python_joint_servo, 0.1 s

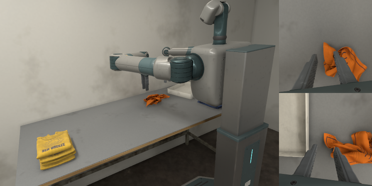R joints 86 25 -84 76 85 -93 43, 714 -148 160, 0 0 -100, -14 99 0, 42. L joints 92 25 -95 88 92 -85 -27, 660 111 163, 0 0 -100, 100 0 0, 42. Torso joints 722. Base. Camera -636 835 665, 84 -43 -34, -48 -87 -8
right.servo_j([1.493, 0.431, -1.472, 1.328, 1.483, -1.617, 0.752])
right.gripper.move(0.042)
left.servo_j([1.608, 0.444, -1.664, 1.541, 1.601, -1.491, -0.478])
left.gripper.move(0.042)
torso.move(0.722)
base.move(0.000, 0.000, 0.000)

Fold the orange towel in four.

right.servo_j([1.488, 0.431, -1.473, 1.328, 1.479, -1.613, 0.778])
